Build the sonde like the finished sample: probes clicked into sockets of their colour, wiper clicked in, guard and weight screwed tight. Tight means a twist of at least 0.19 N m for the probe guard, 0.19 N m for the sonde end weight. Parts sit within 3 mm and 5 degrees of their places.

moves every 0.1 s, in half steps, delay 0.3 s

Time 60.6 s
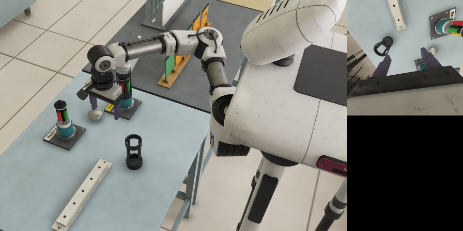C546 R459747486499600501410499543080e541697523

R547562477498476499500e533534504
R523556488501484498500
R506536496501492498500
R503516499
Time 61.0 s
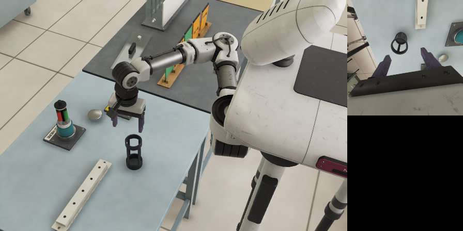C546 R478758477499600500402499520080e556705525

R500504500
R500502500
hold
hold
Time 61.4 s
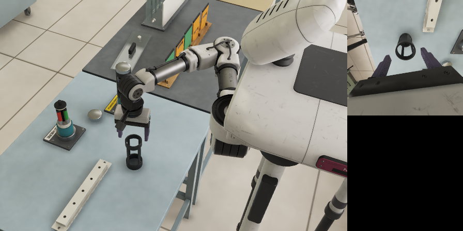C546 R480765476500600500401500515080e556707525

hold
R499514502
R499530502
R499538502
R498536499
